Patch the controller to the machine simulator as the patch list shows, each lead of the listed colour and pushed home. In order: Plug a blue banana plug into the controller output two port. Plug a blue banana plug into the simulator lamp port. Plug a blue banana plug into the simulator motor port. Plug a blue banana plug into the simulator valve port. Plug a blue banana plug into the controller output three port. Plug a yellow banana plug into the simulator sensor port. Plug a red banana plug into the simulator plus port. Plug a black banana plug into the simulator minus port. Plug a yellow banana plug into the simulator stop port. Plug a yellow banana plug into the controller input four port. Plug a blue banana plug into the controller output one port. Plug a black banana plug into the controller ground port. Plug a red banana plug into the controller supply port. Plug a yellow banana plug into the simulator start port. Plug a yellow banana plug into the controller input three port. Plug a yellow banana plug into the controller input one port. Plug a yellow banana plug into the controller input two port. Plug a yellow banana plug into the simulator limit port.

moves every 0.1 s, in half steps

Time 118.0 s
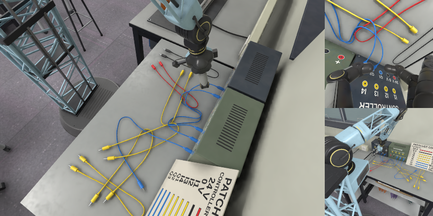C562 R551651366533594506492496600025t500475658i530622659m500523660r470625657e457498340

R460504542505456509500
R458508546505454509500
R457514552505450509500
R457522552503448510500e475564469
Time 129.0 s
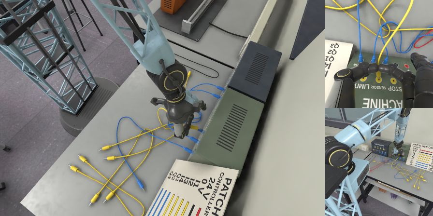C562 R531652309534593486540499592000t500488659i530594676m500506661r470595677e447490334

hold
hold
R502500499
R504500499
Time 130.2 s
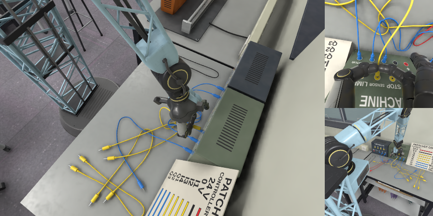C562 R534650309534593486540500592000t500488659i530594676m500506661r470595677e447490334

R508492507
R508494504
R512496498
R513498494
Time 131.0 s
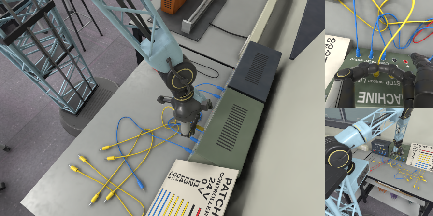C562 R537649309534593486540500591000t500488659i530594676m500506661r470595677e446492332

R515500493
Rt500515490
hold
hold
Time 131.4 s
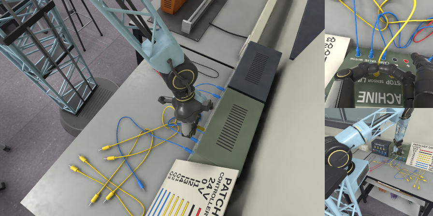C562 R537649309534593486541500591000t500488659i530594676m500506660r470595677e446493332

R508500497t500514490i500501499m500478485r500501499
R502498499t500506494i500511495m500489491r500510494
R502492499t500494498i500520488m500506497r500523486
R503484498t500487500i500526484m500516500r500522486
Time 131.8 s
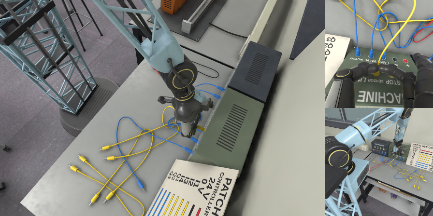C562 R537649309534593486540500592000t500487658i530604672m500507659r470603672e446491332

R503476498t500486501i500521485m500517501r500517489
R498472501t500488501m500513502r500511492
R486466508t500495500m500505501
R477460513500498500500t500499499i500503497m500501500r500504496e481456505
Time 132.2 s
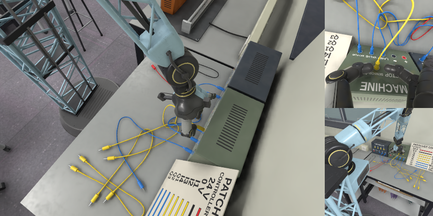C562 R537643309534593485540499592026t500474658i530622659m500523660r470623659e444486333

R480470513500490500500r500502498e465478485
R486484508501480502500t500501500e445508460
R486490511504468502500e427530440
R482488522505458503500e415540435
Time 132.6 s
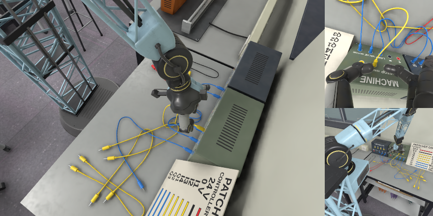C562 R533638312535593491526499596025t500475658i530622659m500523660r470625657e433485326

R477488539505452503500e416546439
R472494555505446503500e423548449
R469502568504444505500e440546460
R467508577504444505500e455544469
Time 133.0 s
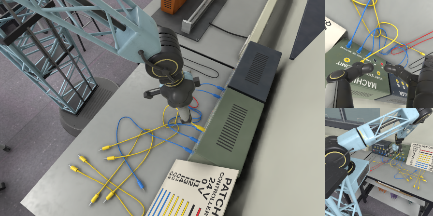C562 R527636323532594507487497599025t500475658i530622659m500523660r470625657e418494316

R466512586504446505500e469544476
R466516589502446506500
R465518591502446506500
R466520596502444506500
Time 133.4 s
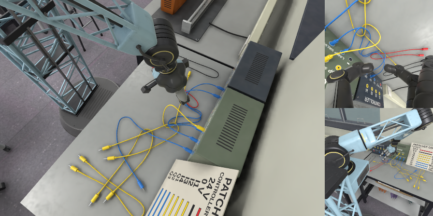C562 R519639343523595519448495585025t500475658i530622659m500523660r470625657e414501313

R466524599501444507500
R466528599499446508500e531530506
R469530596499446508500
R469530593499446506500
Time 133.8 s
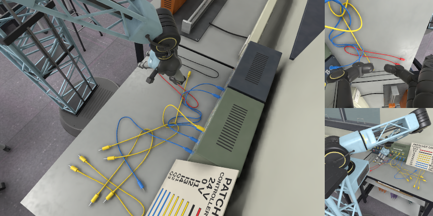C562 R511645364508596525418493556025t500475658i530622659m500523660r470625657e420507314

R468532592498446507500
R470534590497446505500e557524524
R473538585497446505500e560530527
R472544581497446505500e569532535
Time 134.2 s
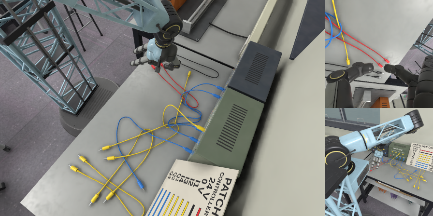C562 R504653384495597524402490518025t500475658i530622659m500523660r470625657e432513319

R478550571495446504500e568536538
R482554561495446504500e569540542
R488556543495450504500e558540538
R493550523494456502500e550536534
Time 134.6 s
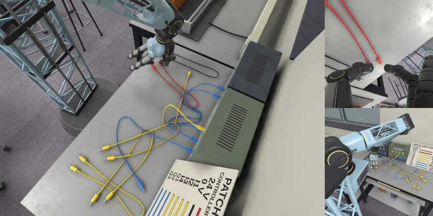C562 R500663396485597517402488482025t500475658i530622659m500523660r470625657e447521327

R496540514496466501500
R498528507497476500500
R497520502498486501500
hold
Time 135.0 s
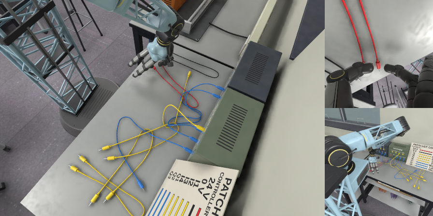C562 R499672399480597510410486459025t500475658i530622659m500523660r470625657e452526332

R500498500
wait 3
R500500500
hold
hold
R500502500t500503500i500503498m500496500
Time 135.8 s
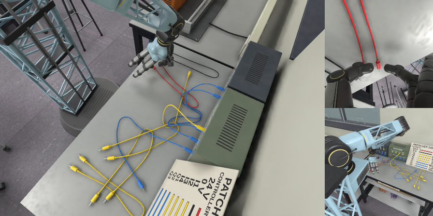C562 R499672399480597510410486459025t500475658i530622659m500523660r470625657e453525332

R500506500t500501500m500497499
R500510500499502498500t500505498i500499500m500491496r500495504
R499512498t500502500i500501499m500498500r500500501
R499512498500502500500t500501499m500497499
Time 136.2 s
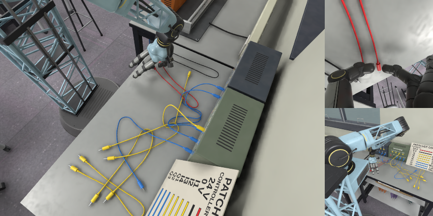C562 R499673398481598510409486460015t500478657i530623658m500517658r470622659e453526332

R499512498t500498501m500502502
R498512501t500501500m500501501
R498512501t500504499i500497503m500494498r500498502
R500510500t500502500i500501500m500500501r500501499
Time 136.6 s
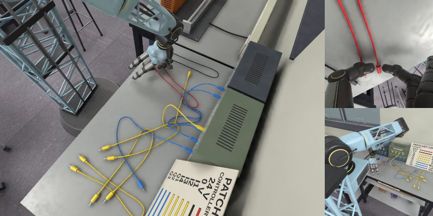C562 R499676398480598510409486461015t500478657i530624657m500517659r470624657e454528333

R500510500m500501501e495516497
R500510500i500501499e498514497
R500512500
R500512500
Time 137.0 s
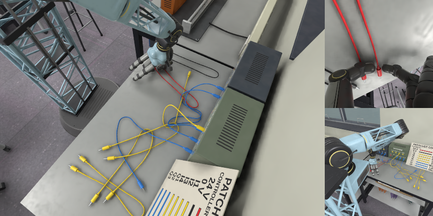C562 R499679398481598510409486461015t500480657i530624658m500518660r470625657e453531332

R500510500
R500500500i500502498
Rt500499502
hold
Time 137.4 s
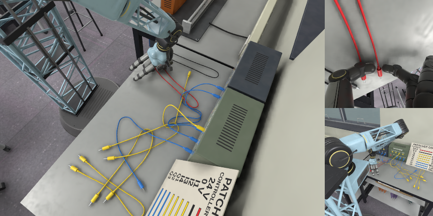C562 R499679398481598510409486461015t500480657i530623659m500518660r470625656e453531333

hold
Rt500499501
hold
Rt500500501i500502498m500499500
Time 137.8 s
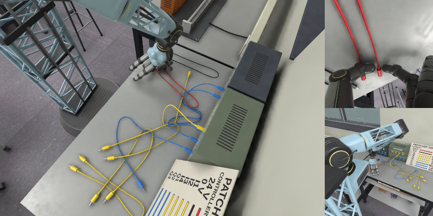C562 R499679398481598510409486461015t500480658i530623659m500518660r470625656e453531333

Rt500504500m500496500
Rt500505500m500495500
Rt500505500m500495500
Rt500505500m500495500
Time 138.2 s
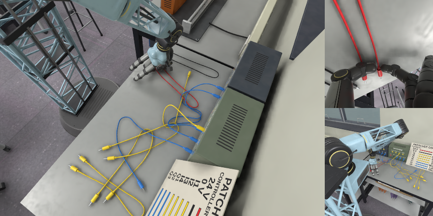C562 R499679399481598510409486461007t500483658i530622660m500514660r470625656e453531333

Rt500504500m500495500
Rt500504500m500495500
Rt500504500m500495500
Rt500505500m500495500
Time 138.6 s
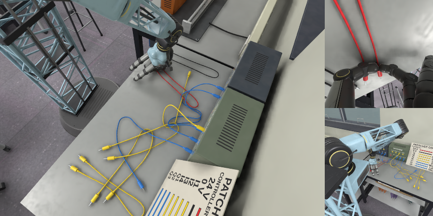C562 R499679399481598510409486461000t500487658i530622660m500509660r470625656e454531333

Rm500494499
Rt500501499m500497499
R497500500t500507495i500501499m500489493r500496503
Rt500512491i500497502m500481487r500494505
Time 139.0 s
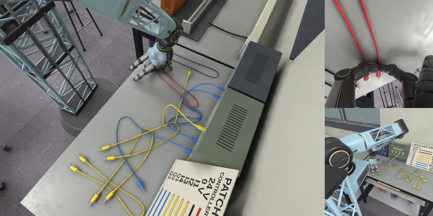C562 R499679398481598510409486461000t500488659i530622660m500508661r470624657e453531333

R500496500t500516489i500494505m500476483r500493506
R500488500i500492506r500492506
R500478500i500494504r500492506
R500470500i500496503r500492506
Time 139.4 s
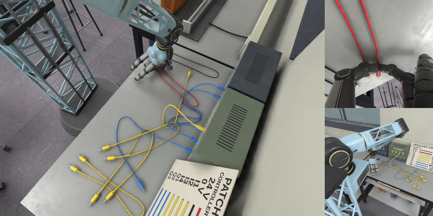C562 R499676398481598510409486461000t500488659i530610669m500507661r470615664e453528332

R498476501i500499501r500492505
Ri500501499r500492505
R500498500r500492505
Rr500492505
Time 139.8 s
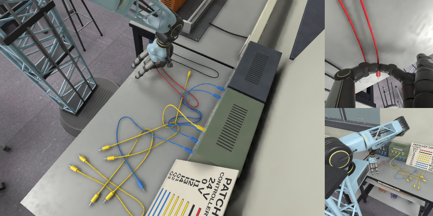C562 R499673399481598510409486461000t500488659i530607670m500507661r470606670e453526332

Ri500497502r500492504
Ri500495503r500491504
R502492493500508500500
R509480483501518502500i500498501r500496502e478492482
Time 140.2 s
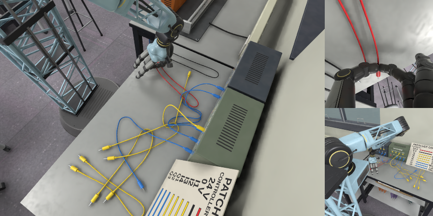C562 R499672398481598510408486463000t500488659i530604673m500507661r470596675e453525332

R515468470501530502500i500498501
R521458463502540503500i500498501
R527450453502548503500e459476471
R527446448502554503500i500498501e451474467
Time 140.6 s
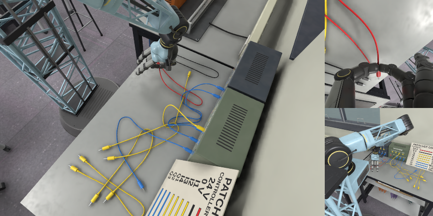C562 R504664390483597517402484491000t500488659i530602674m500507661r470594676e445521326

R526446446502558503500i500498501e455470472
R527450448504558502500e457474475
R530454448504556502500i500498501e454476475
R527458448504556502500
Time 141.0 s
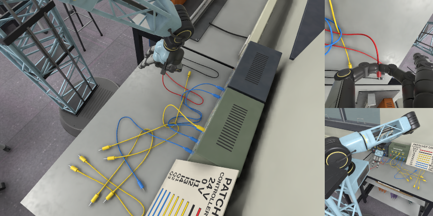C562 R510652379490596525407482533000t500488659i530600674m500507661r470594676e435514320

R527464448504556502500
R530470448506556501500i500499500
R530480448506556501500
R530490448504556499500i500499500e476494489
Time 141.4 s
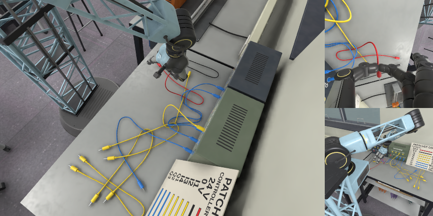C562 R517646367501595530430479569000t500488659i530598675m500507661r470594676e428510317

R531498450503556500500i500497501e480498491
R533504451503556500500e489494496
R535514451503556498500i500497501e497494500
R535524451503556498500e504500502
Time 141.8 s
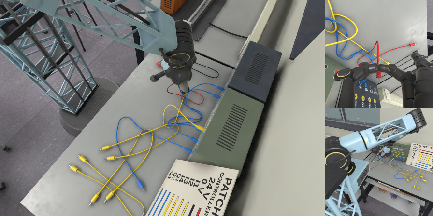C562 R525647356514595529466477591000t500488659i530596676m500507661r470594676e426509316

R537534453503556498500e512504506
R541542452502558496500e527510512
R548548457502556496500e538510519
R551548462502552496500
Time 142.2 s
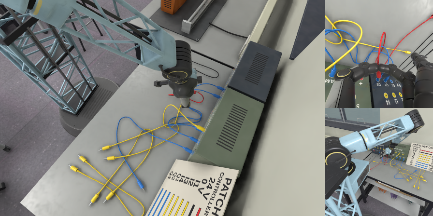C562 R534655346527593523507474596000t500488659i530595676m500507661r470594676e431512318

R547540465499544496500
R539532475498536497500
R529528482499522498500
R520532489499508498500
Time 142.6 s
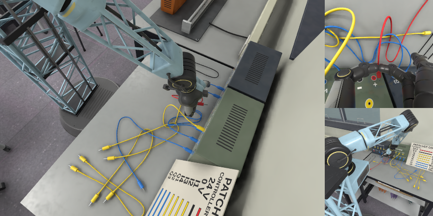C562 R543663339534593515532473591000t500488659i530595676m500507661r470594676e441514324

R515530490
R515522493t500514491m500479486
R512516496t500511493i500498501m500484490r500498501
R508510497t500508495m500488493
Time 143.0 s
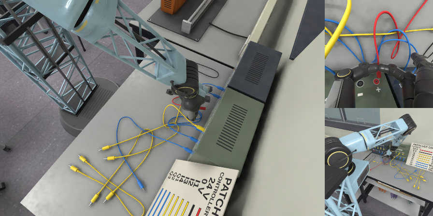C562 R546668337534593515533473591000t500488659i530594676m500507661r470594676e442521324

R503504498r500499501
Ri500501500
Rr500501500
hold
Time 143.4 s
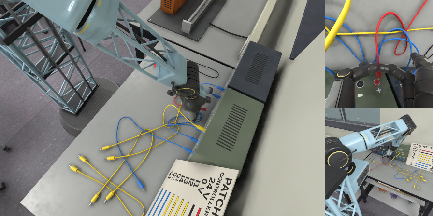C562 R547669337534593515532474591000t500488659i530595677m500507661r470594677e443521324

Rr500501499
hold
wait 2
R502500493503498508500
R504498486503496513500
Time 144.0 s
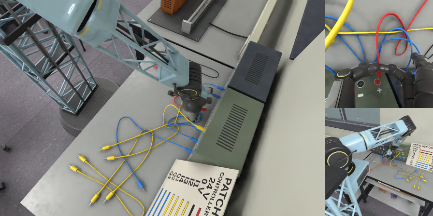C562 R547669336531594516532474591000t500488659i530595677m500507661r470594676e442523324

R503498488503496510500t500509494m500487492
hold
Rt500508495m500488493
hold
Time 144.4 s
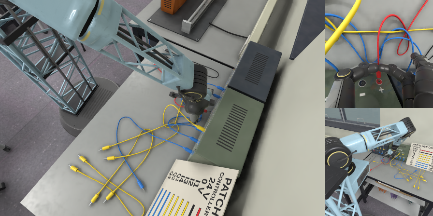C562 R547669335528594518532474591000t500488659i530595677m500507661r470594676e442525324

hold
hold
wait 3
R504498499
R509498498
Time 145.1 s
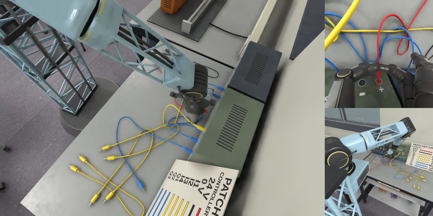C562 R548669335528594517532474591000t500488659i530595677m500507661r470594676e443525324

R510502497
R510504497
R507498499498500497500
R505492503498500494500
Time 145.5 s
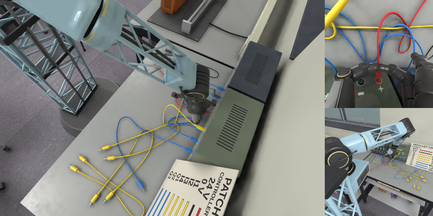C562 R549669335529594517531474591000t500488659i530595677m500507661r470594676e443526325

R507490505498502494500t500506496i500502499m500491495r500503499
R508492507498502494500t500505497i500508496m500493496r500508496
R509492508497500492500i500513493r500513494
R509490505497498492500t500506496i500513493m500492495r500513493
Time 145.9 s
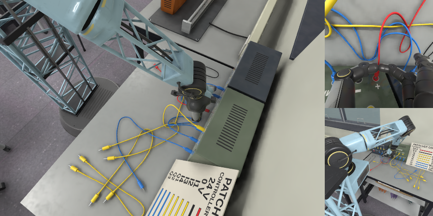C562 R550667337533593515531474592000t500488660i530603672m500507661r470604672e444523325

R508490504498500494500i500510494m500491495
R510494500499500496500t500507495m500490494r500505497
R513498497
R513500494t500508495m500489494
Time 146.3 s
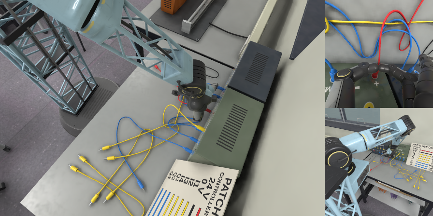C562 R552667336535592515530474592000t500488659i530611668m500507661r470611668e444522325

R515498493m500488493
R517498492t500509494i500499501
R518498494i500498501m500487492
R518498494t500510494m500486492r500499500
